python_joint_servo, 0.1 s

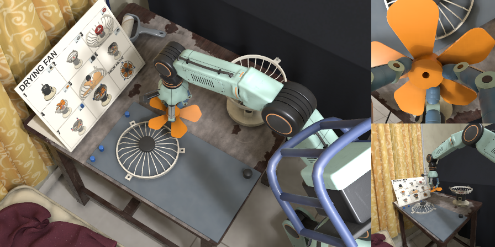R joints -6 29 67 -1 72 60, 572 63 194, 1 1 -100, 59 -81 0, 33, tips 0 -37 146, 16 10 146, -15 9 146. Torso joints 155. Base. Camera -31 670 1664, 32 -35 -88, -76 -65 -2
arm.servo_j([-0.111, 0.505, 1.174, -0.018, 1.261, 1.056])
arm.gripper.move(0.033)
arm.move_thumb(0.000, -0.037, 0.146)
arm.move_index(0.016, 0.010, 0.146)
arm.move_middle(-0.015, 0.009, 0.146)
torso.move(0.155)
base.move(0.000, 0.000, 0.000)

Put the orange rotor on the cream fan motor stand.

arm.servo_j([-0.042, 0.437, 1.248, -0.007, 1.262, 0.976])
arm.gripper.move(0.018)
arm.move_thumb(0.000, -0.022, 0.142)
arm.move_index(0.000, 0.001, 0.137)
arm.move_middle(0.000, 0.000, 0.138)
